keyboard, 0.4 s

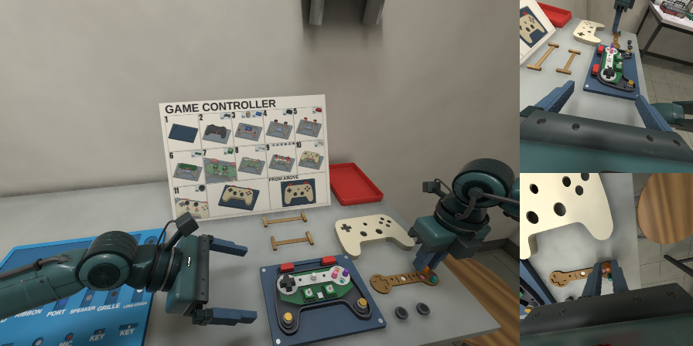R 340 424 277, 0 100 0, 99 0 17, 17. L -29 387 220, 85 50 14, 16 0 -99, 110. Base. Head 0 36. Camera 450, 0 58 81, 100 0 0

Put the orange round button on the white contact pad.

R> x3
